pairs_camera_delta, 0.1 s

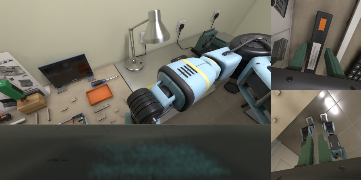R 22 161 433, 0 58 82, 100 0 0, 11. L -772 160 561, 0 59 81, 50 70 -51, 38. Base. Head 0 54. Camera 1418, 0 -58 -81

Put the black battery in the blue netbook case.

R: position x=+0 y=+0 z=+0 | L: position x=-1 y=+7 z=+10 rotation rx=+0.5 ry=-0.2 rz=+0.4 | base forward=+0 left=+0 turn_left=+0.0 | head pan=-0.1 tilt=+0.0
